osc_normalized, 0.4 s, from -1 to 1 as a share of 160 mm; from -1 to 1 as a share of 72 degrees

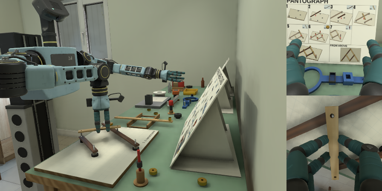R 365 -177 47, 0 -1 -100, 40 -92 1, 12, tips 19 -15 130, 19 13 130, -19 14 130, -19 -14 130. L 646 464 165, 98 -14 -13, -14 -99 0, 112, tips 19 66 131, 19 -66 131, -19 -66 131, -19 66 131. Base. Camera 701 -894 326, -22 95 -20, 98 21 -5

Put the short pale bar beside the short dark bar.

[-0.003, -0.004, -0.012, 0.000, 0.000, 0.000, 1.00, 0.000, 0.000, 0.000, 0.000, 0.000, 0.000, 0.000, 0.000, 0.000, 0.000, 0.000, 0.000, 0.000, 0.000, 0.000, 0.000, 0.000, 0.000, -1.00, 0.000, 0.000, 0.000, 0.000, 0.000, 0.000, 0.000, 0.000, 0.000, 0.000, 0.000, 0.000, 0.000, 0.000, 0.000]
